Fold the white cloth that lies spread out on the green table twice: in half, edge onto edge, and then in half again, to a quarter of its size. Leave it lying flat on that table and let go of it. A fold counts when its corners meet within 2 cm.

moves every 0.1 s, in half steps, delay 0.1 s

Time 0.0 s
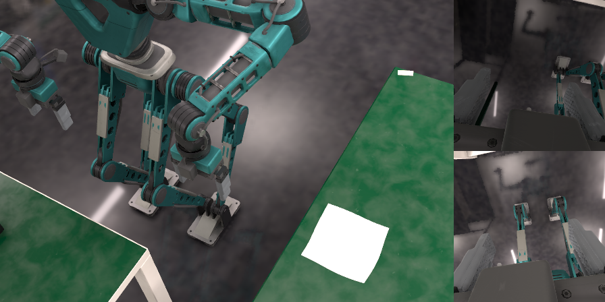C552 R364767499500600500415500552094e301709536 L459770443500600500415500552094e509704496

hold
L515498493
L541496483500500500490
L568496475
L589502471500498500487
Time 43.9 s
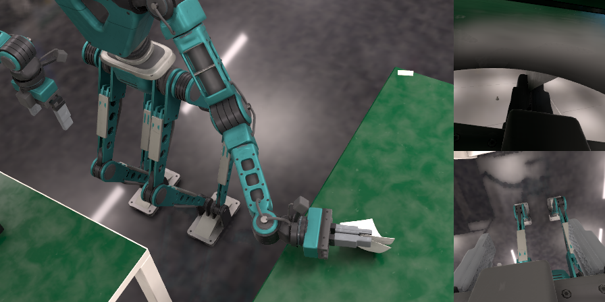C552 R364767499500600500415500552094e301709536 L544783411597499477523489597006e473771494

L502516464550522508500
L502514470540518507500
L501510483523510506500
L500504494509504502500
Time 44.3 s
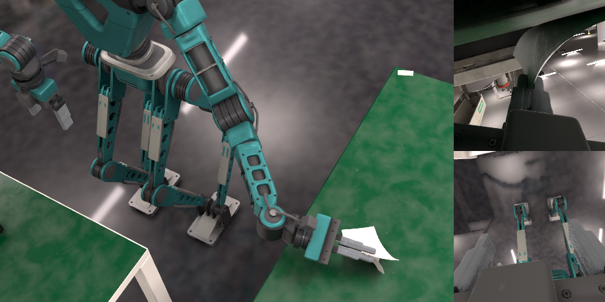C552 R364767499500600500415500552094e301709536 L545787403592515465538457582006e475769493

L500500500
L501500502500500500500
hold
hold
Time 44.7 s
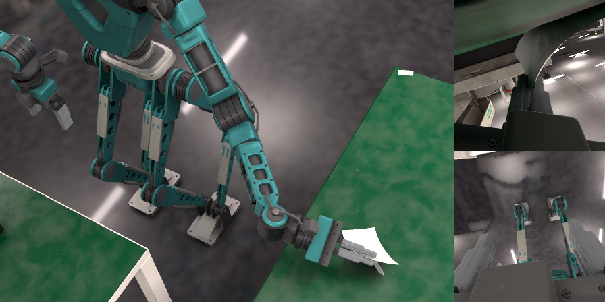C552 R364767499500600500415500552094e301709536 L545787402591518464540454579006e475769493

L500506506480496502500
L500510515458490506500
L499510519448488509500
L499508519447484512500
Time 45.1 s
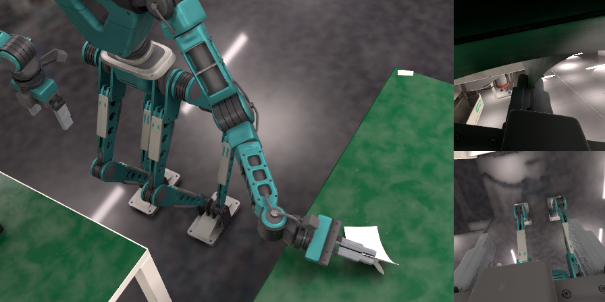C552 R364767499500600500415500552094e301709536 L545788404592514464538468587006e474770494

L500504521448480516500
L502498520449480517500
L502492520449478519500
L500492521449476519500
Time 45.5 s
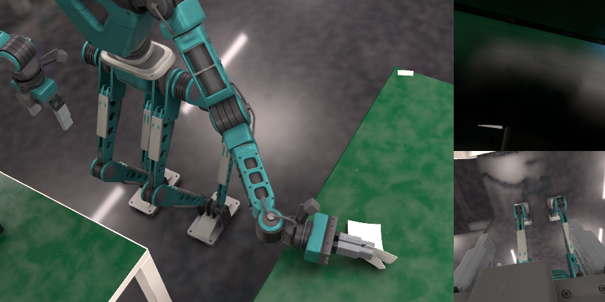C552 R364767498500600500415500552094e301709536 L545789408595512472527509596006e472771494

L500494521449476519500e478500490
L503496522451476519500
L501498523453474518500
L499500523455470516500
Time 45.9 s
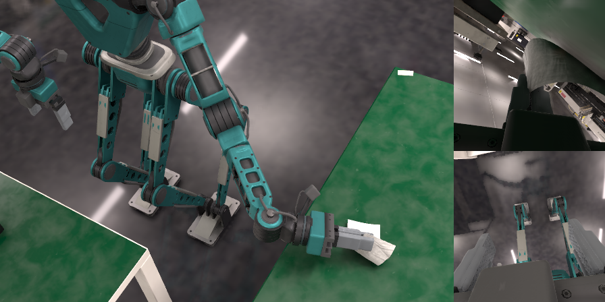C552 R364767499500600500415500552094e301709536 L545788413597518484505548588006e468771491

L496502522454466514500
L496506522456464513500
L496508522457464511500
L496510520457464509500
